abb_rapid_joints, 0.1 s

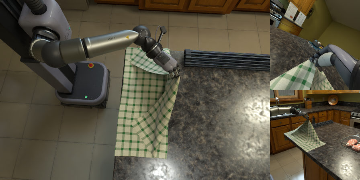R joints 144 30 35 80 -106 -61 98, 658 -270 1099, 47 -15 -87, 57 -70 43, 0, tips 11 40 103, 18 40 105, 2 43 107, -10 38 102. Torso joints 658. Camera 519 -581 1767, -2 32 -95, 100 7 0
MoveAbsJ [144.4,29.9,34.9,79.6,-105.9,-60.6,98.4], vmax, fine, tool0;
g_MoveTo 0.0;
Set_thumb [11.4,40.3,102.7];
Set_index [17.6,40.0,104.7];
Set_middle [2.5,42.6,106.6];
Set_ring [-10.1,38.4,102.4];
Set_torso [657.6];

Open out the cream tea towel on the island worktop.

MoveAbsJ [137.6,31.6,33.9,77.2,-119.4,-46.6,102.5], vmax, fine, tool0;
Set_thumb [18.8,74.7,76.8];
Set_index [15.4,18.5,91.8];
Set_middle [4.9,27.1,97.3];
Set_ring [-10.0,38.4,102.4];
